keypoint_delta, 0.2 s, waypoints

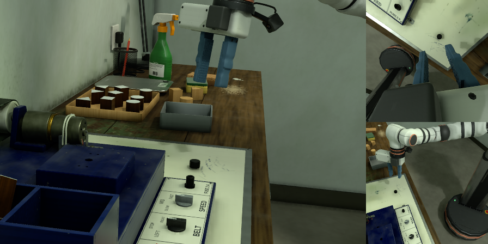R 71 161 871, -12 98 -12, -71 0 70, 36. Camera 1091, 2 26 96, 100 -7 0

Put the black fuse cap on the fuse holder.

R500521500
